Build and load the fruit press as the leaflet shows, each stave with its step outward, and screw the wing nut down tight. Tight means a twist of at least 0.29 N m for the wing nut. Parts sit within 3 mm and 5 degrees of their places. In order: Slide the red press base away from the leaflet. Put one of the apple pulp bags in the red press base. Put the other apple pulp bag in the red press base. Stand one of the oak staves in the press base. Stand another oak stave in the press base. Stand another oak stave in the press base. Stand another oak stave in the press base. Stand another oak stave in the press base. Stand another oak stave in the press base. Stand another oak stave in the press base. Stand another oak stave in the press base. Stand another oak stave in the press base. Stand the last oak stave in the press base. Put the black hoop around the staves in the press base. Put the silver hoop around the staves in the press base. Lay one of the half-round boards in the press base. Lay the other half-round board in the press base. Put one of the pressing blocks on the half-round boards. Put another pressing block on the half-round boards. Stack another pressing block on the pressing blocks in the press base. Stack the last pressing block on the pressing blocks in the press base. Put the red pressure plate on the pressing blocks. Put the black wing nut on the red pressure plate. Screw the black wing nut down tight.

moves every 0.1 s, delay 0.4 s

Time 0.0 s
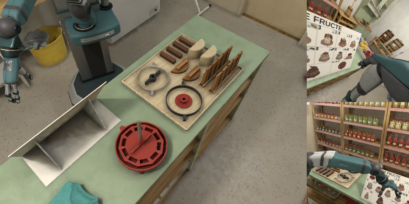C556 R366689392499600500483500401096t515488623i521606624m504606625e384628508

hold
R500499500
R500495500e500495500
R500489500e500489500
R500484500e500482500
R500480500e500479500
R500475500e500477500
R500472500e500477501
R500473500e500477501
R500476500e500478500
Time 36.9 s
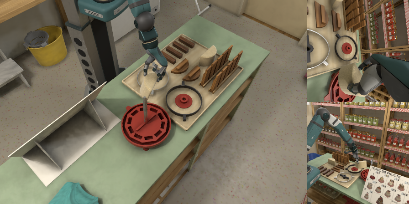C556 R492698414463587467590525465028t517519624i516579626m506545563e456580491

R495524478497506496500
R500522487
R502518491
R501509495499500500500
R500503499
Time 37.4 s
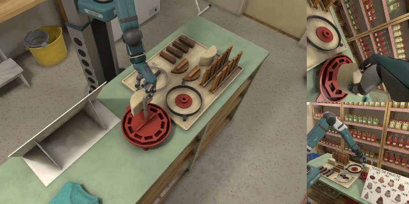C556 R485707397471590469579505439028t516519624i515579625m506545563e455588480

hold
hold
R498503496498500500500
R496507493497501499500
R495509492497502499500
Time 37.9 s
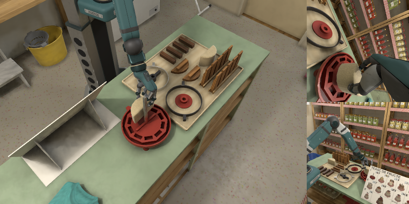C556 R485712395471590468579504439028t516519624i515579625m506545563e456592476

R496509493
R498509496498501500500
R501508499499500500500
R502507502
R502505502500500500500
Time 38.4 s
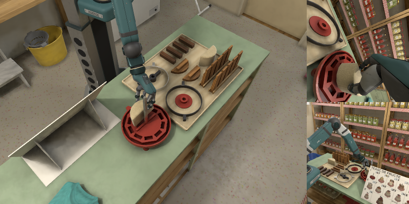C556 R484716392472590466578501438028t516519624i515579625m506545563e456595473

R501503501
hold
hold
hold
R500500501
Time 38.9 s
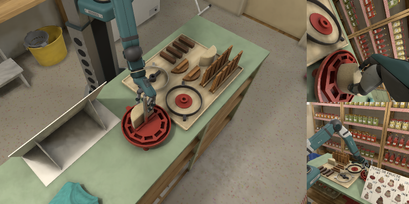C556 R485720392472590466578500438028t516519624i515579625m506545563e457598471

R500501501t499515497i501485498
Rt500505500i501495500
Rt500499500i500501500
R499500500t501497500i500503500
Rt501495500i500504500
Rt500491500i500505500m500499505
Rt500493500m500499506
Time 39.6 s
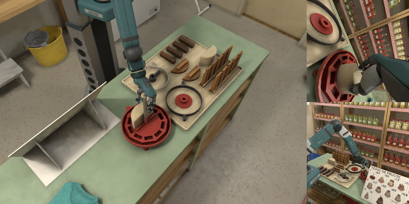C556 R485720392472590466578500438030t515518625i516581626m506545563e457598471

Ri500499500m500500506
R500499500t500499500m500500506
R501492502m500500505
R501484505500500500500t499500500m500499504
R501474507m500500502
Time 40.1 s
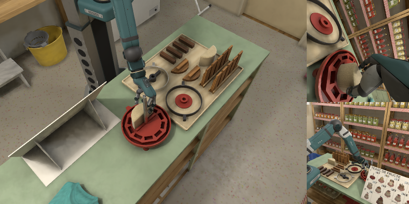C556 R485720392472590466578500438040t516510624i515586626m506544568e457598471

R502468509501500499500
R508467517502500498500
R517471528503500496500
R528480539504501493500
R537489546506501491500
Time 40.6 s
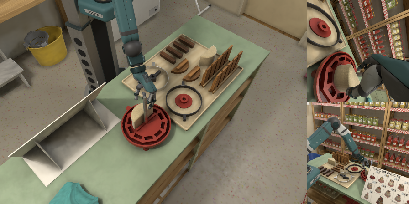C556 R485710395473590466578500438039t515510624i515584626m506544574e455591477

R543496550508501491500
R547499551509501490500t500499500i500502500
R549500551510502490500
R550501550510501490500t500497500i500503500
R551501549510501491500t500498500
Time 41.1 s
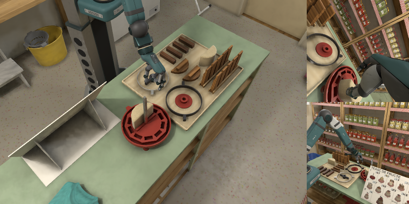C556 R500702415484595474577496437040t515510624i515584626m506544574e458581490

R551503548510501492500t500497500i500502500
R550504549511501492500
R550505550511502493500t500497500i500502500
R552504549512502493500i500502500
R553503549512502494500t500498500i500502500
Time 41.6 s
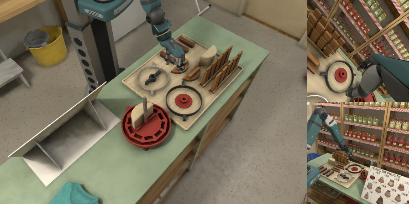C556 R525702440499600490575495434044t515507624i515587626m506544574e466580499

R553504549511502494500i500502500
R551506550511502495500t500499500
R551509550512502496500
R550511548511503496500
R545516543510503497500
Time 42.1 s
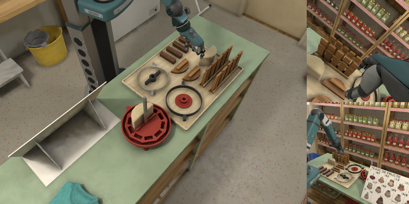C556 R550704464510599510573500431048t515504624i515590626m506544574e477583506

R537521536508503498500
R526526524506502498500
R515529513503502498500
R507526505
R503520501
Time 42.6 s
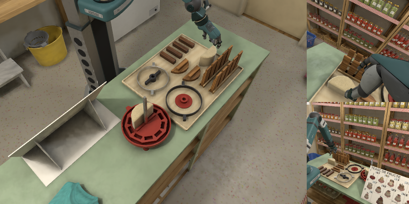C556 R573711487515595527569509429049t515504624i515590626m506544574e491591512

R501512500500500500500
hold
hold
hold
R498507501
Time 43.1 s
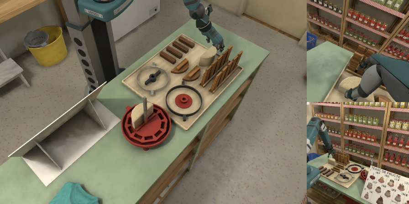C556 R578722490517594530568510428049t515504624i515590626m506544574e498600511

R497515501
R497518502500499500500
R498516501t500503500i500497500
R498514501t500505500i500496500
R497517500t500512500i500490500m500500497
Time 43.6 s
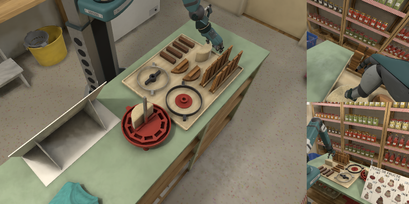C556 R577725491517594530568511428049t515504624i515590626m506544574e499602511

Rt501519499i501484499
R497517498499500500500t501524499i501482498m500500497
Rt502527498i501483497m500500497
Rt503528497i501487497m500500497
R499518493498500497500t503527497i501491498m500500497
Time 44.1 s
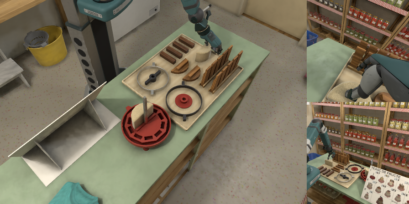C556 R577728492515594531569512428041t514506624i516579626m506544572e500603511

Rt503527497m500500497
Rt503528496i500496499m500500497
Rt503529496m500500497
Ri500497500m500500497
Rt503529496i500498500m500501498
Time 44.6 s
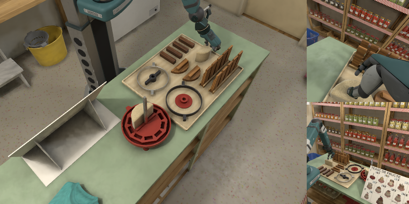C556 R576727493513594531569514429025t513512624i517559622m506544567e500603511

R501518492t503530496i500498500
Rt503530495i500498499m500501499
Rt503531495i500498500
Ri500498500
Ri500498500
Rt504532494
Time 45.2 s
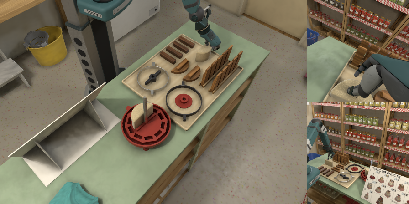C556 R576727493513594531569514429022t513513624i517554621m507545562e500603511

Ri501498499
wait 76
R501515491i499500500
R501511491t503525497i499506502m500500502
R502507491t502515499i498514504m500499507
R501502491t499501500i498520504m500497509
R500496493m500499508
R500490495t497498500i499510501m500500505
R499483498t499490500i500512501
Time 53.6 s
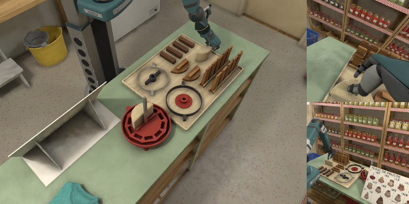C556 R576727493514594531569513429015t517521624i517555622m507545564e500603511

R498480499t500495500i500505500
R499481499t500486500i500514500
R500484499t500489500
R500490499
hold
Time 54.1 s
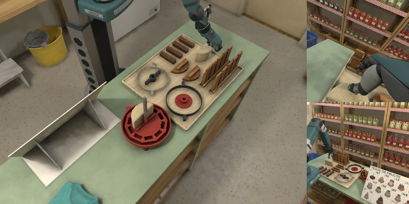C556 R577722491516594530569511428031t515515625i515579626m507543574e497598511

hold
hold
hold
hold
R497504504
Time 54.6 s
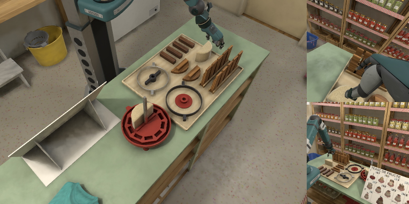C556 R576716491516594529569510428049t515503625i515590625m507543574e494595512

R495508509500499500500
R492512516500498500500
R492514519500497500500
R492513517500497500500
R494509512500498500500
R496504507
hold
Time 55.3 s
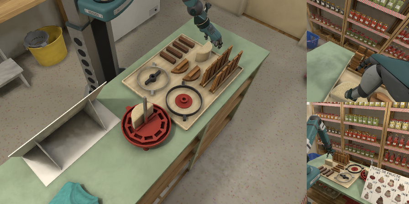C556 R574720495516594530570511430049t515503624i515590625m507543574e496596514

hold
hold
R500506500
R501513499501501499500
R501516498
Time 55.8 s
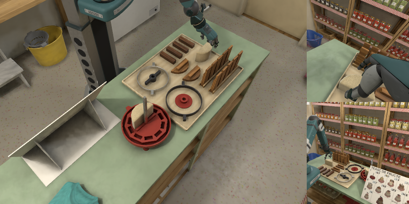C556 R572723500515594530572511432049t515503624i515590625m507543574e496597515

R501516498500501500500
R500514499t500505500i500495500
R500512500t500503500i500497500
Rt500507500i500493500
R500502500t500500499i500501500
Rt500499500i500501500
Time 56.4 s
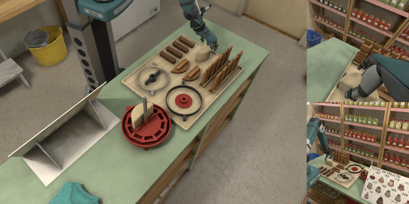C556 R572729499516594531571511431049t515503625i515590625m507543574e500602513

Rt500504500i500496500
Ri500496500
Ri500496500
Rt500504500i500495500
Rt500503500
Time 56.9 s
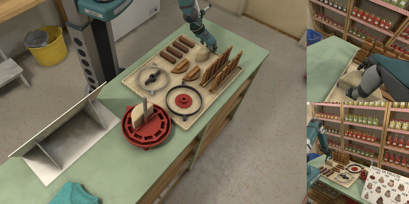C556 R572732499516594531571511431042t515508624i515585626m507543574e501603513

Rt500503500i500495500
Rt500498500i500495500
Rt500502500i500497500
Rt501511499i501490499m500500498
Rt502518498i502483497m500500497
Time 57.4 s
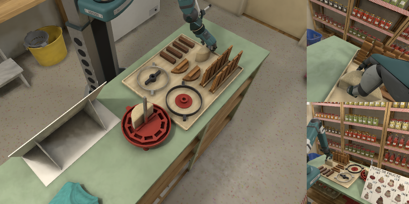C556 R572732499516594531571510431033t515513624i515577626m507543574e501603513

Rt501520497i502480496m500500497
Rt502521496i502478495m500500497
Rm500500497
Rm500500497
Rm500500497
R499497500
R499491500m500500497
R500484501
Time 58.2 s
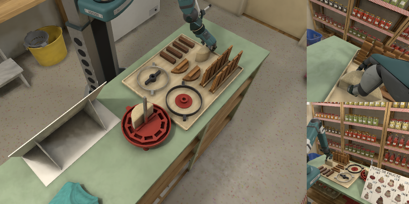C556 R572732499516594530571510431030t515515624i516576626m507544569e501603513

R500477502500500500500
R499470500m500501498
R497464495
R491462483498500501500
R484468468496501502500
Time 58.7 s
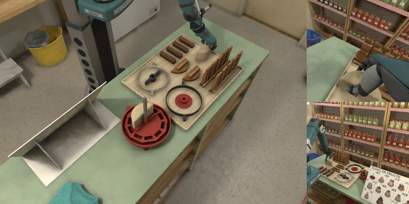C556 R572728499516594531571511431029t515516624i515576626m507544565e498599514

R479476455495502503500
R476484448494502504500
R474488445494501504500
R472489445494501504500
R471488445494502504500
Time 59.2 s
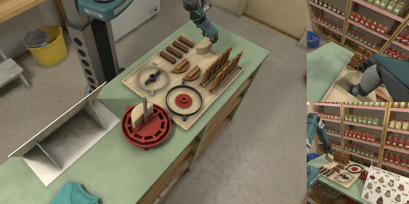C556 R568711491515595527571509430030t516516624i515576626m507545563e487588512

R469488444494501505500
R469490443494501505500
R469493443494501505500t499520496
R469494442494501505500
R469493441494501506500
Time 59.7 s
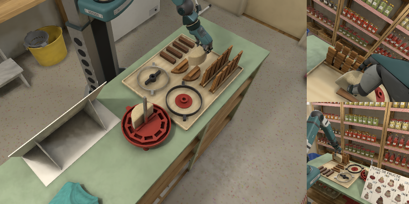C556 R554706464509598517568506427030t516516624i515576626m507545563e479585503

R469492441495500506500
R470493444495500506500
R470493445495500506500
R471493445495499506500
R470494445496499506500
